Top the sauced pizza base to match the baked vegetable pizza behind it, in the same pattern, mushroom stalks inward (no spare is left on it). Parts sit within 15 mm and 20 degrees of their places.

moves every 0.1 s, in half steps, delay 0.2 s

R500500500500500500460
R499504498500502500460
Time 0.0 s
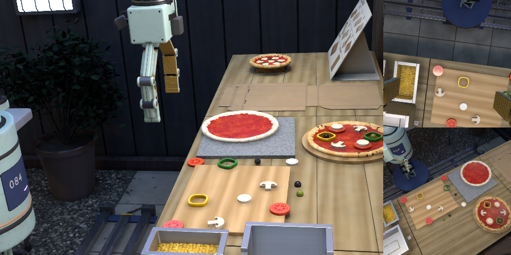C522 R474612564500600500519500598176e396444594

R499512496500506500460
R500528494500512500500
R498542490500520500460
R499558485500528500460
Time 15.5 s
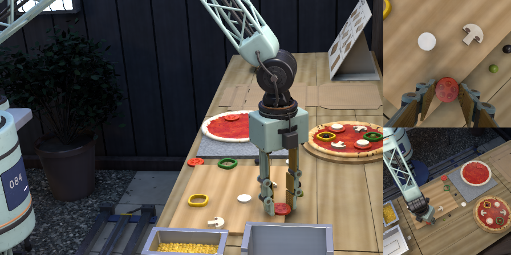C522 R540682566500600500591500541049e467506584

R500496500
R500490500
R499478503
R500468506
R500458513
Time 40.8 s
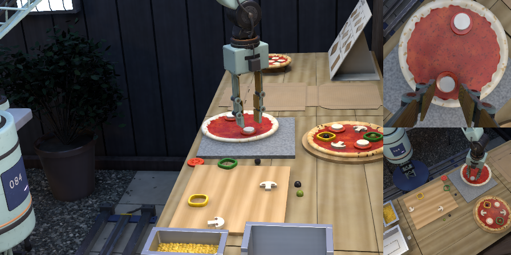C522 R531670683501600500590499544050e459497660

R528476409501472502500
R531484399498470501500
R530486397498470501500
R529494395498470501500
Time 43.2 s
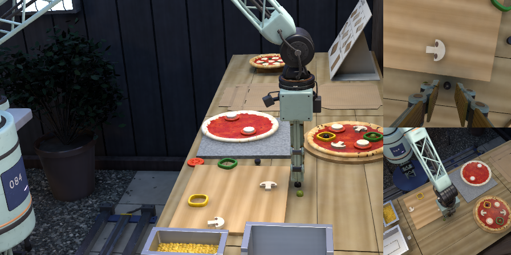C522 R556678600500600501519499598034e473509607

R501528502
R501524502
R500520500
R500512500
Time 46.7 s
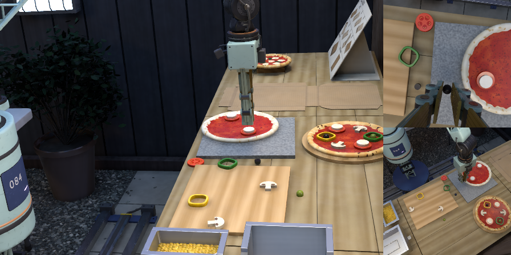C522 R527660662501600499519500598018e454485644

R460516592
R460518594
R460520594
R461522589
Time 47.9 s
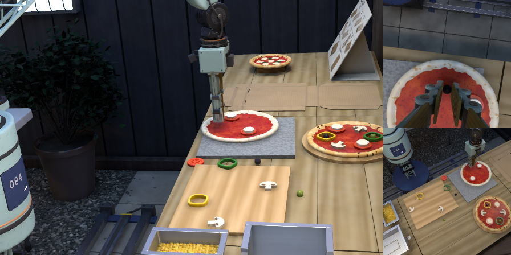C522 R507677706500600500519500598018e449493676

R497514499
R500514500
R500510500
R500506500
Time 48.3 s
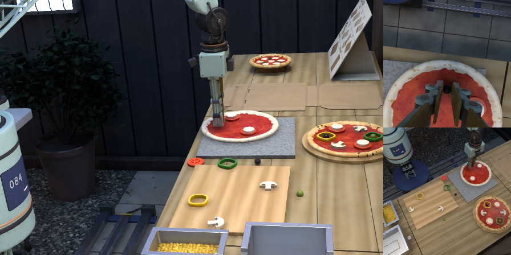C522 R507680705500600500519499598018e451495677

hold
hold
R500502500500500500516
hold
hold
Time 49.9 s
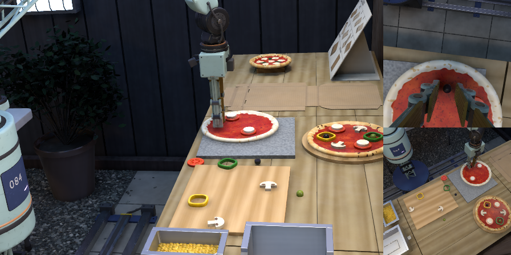C522 R507679705501600500519499598034e450495677

R514450456
R522456438
R532466420
R537474411
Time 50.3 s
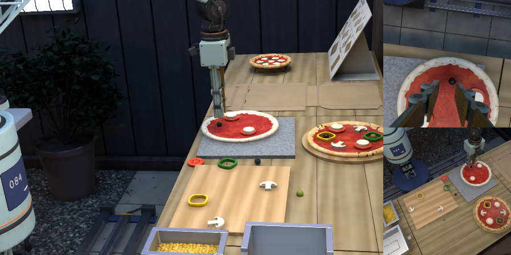C522 R509668701501600501519499598034e446487671

R538482407
R537488405
R539492404
R543494403
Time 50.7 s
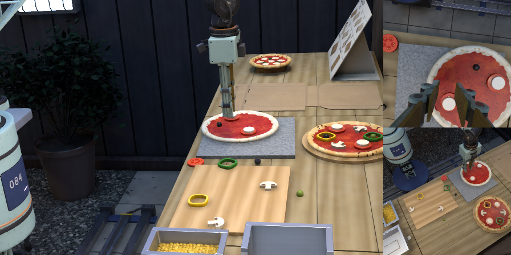C522 R516662682500600501519499598034e448484658

R543498403
R540502402
R540504400
R540502400
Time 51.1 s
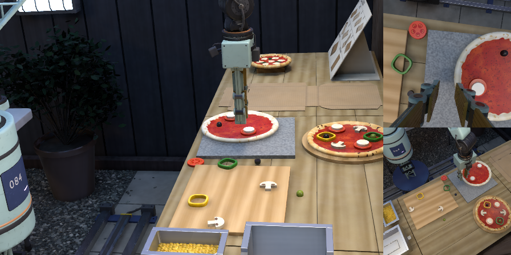C522 R525660662500600502519498598034e452484644

R538504402
R541506404
R541510404
R543512405
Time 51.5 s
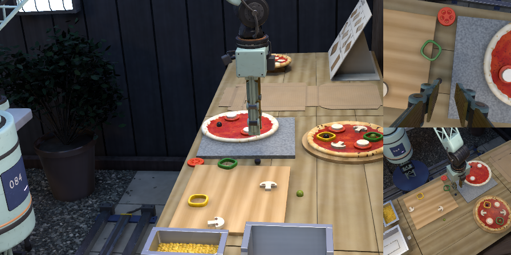C522 R533661640500600502519498598034e457487631

R542514406
R538514407
R536518408
R537520409
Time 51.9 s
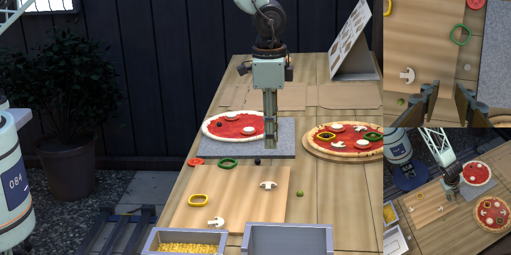C522 R542663619499600502519498598034e462493618

R532524413
R528528421
R525532435
R520536452
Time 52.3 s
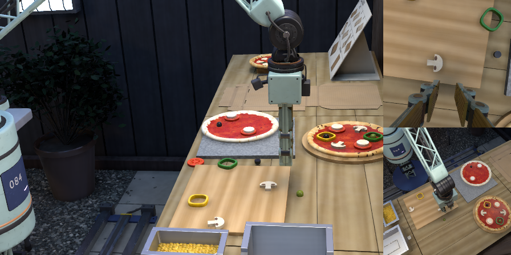C522 R549667600499600502519499598034e467500606

R512536470
R504534483
R504526494
R504516499
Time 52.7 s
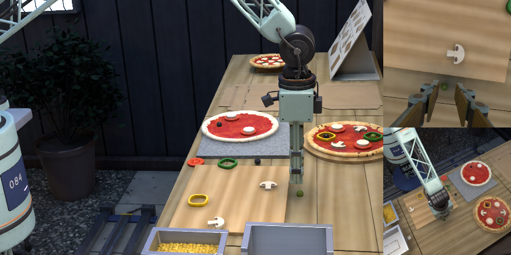C522 R554675589499600502519499598034e471507599

R500508500
hold
hold
hold
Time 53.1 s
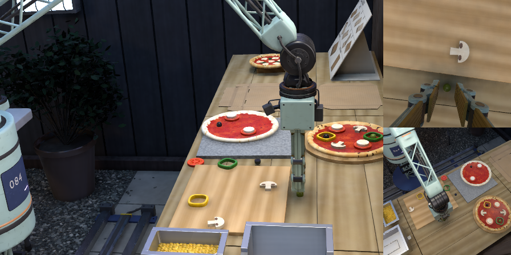C522 R554679588500600501519499598034e473510599

R504508499
R506516498
R508524499
R506522500
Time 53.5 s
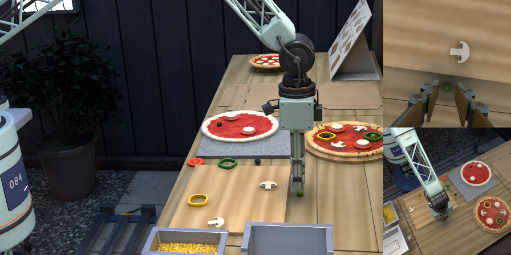C522 R554679588501600500519500598034e473510599

R504522499
R501520497
hold
hold
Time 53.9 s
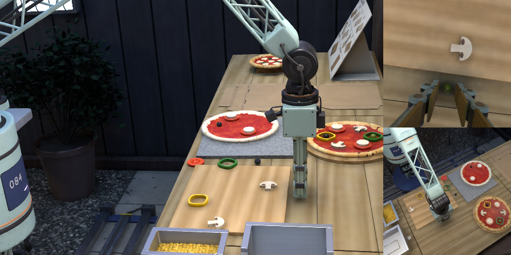C522 R556684587500600500519500598034e475514598

hold
R500504500500500500490
R500504500500500500490
R500504500500500500490
hold
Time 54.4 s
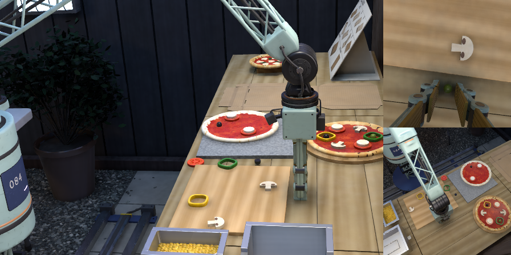C522 R556685587500600500519500598034e476515598

R500502500500500500491
hold
hold
hold
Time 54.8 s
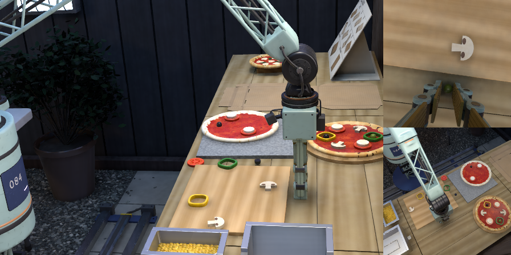C522 R556685587500600500519500598022e476515598

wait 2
R501496502
R501488502
R501476502
R501466504
R500454511500496500500
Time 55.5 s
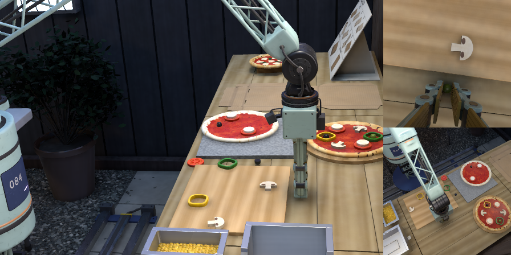C522 R556684587501600500519500598018e475514598

R498444522501494502500
R495438543501492502500
R492446565501492502500
R490456583499492503500
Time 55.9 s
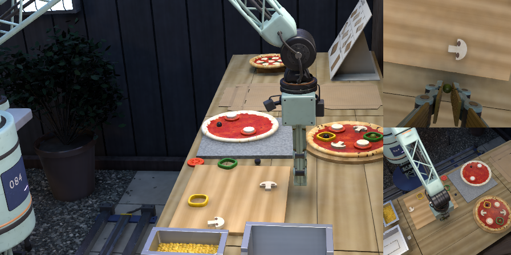C522 R556675590501600500517499599018e472507600

R487468592499490503500
R487476597501490502500
R488480599503490501500
R488484599503490501500
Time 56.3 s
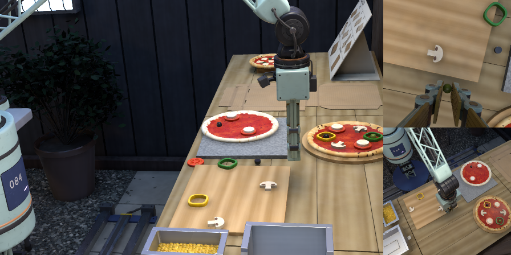C522 R554665606501600500511500599018e467499611

R486484599503490501500
R485486602503490501500
R485488604503490501500
R487494607503490501500
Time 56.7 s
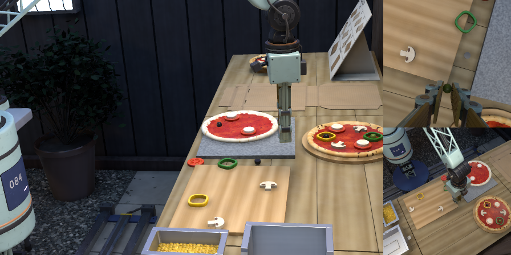C522 R551661627501600500503500600018e464495624

R485498608503490501500
R486500606503490501500
R486502601503490501500
R486504599503490501500
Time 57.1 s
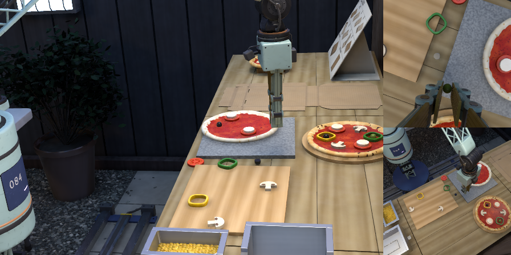C522 R548659650501600500496500600018e462494638

R486508601502490499500
R486514601502490499500
R488522599502490499500
R489530592503490501500
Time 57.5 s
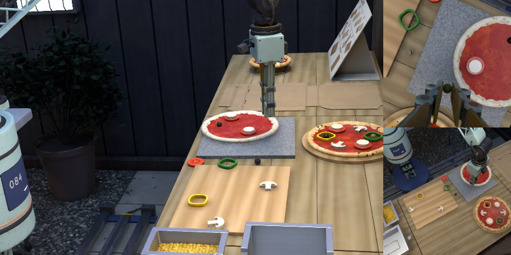C522 R545660672500600499488501599018e461496651

R491532584504490499500
R495538566504492499500
R496542546504494499500
R498542524504494499500
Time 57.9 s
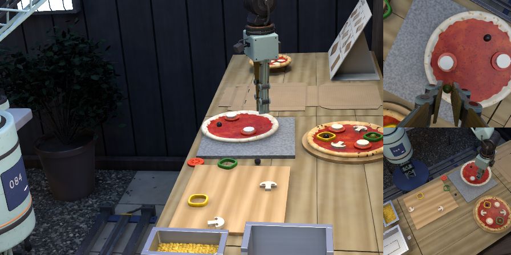C522 R542666692500600499481501598018e461501664

R497538510
R496528501502498499500
R499518498
R499516498
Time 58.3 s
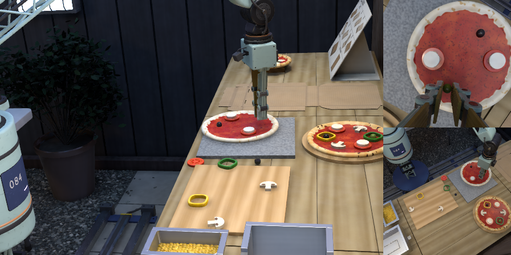C522 R541675699500600500477500597018e463507669

R498518501
R498516501
R498510501
R500506500
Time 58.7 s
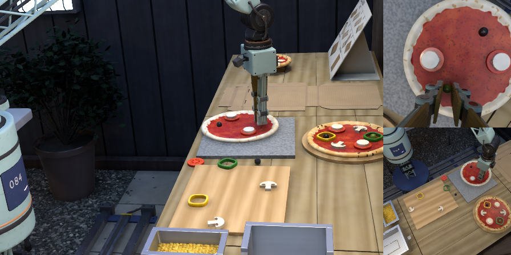C522 R541679699500600501476499597018e465510669

hold
R500500500
hold
R501500502500500500518
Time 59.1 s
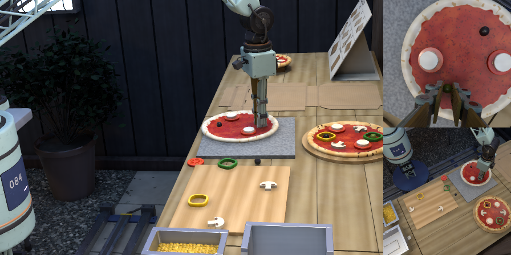C522 R541680699500600500476500597018e465510669

hold
R500500500
hold
hold
hold
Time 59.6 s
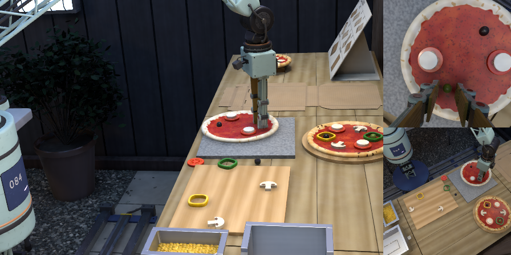C522 R541680699500600500476500597036e465511669

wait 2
R500492500
R502480499500498500500
R499464498500496500500
R495452491500494500534
R486444473500488500500
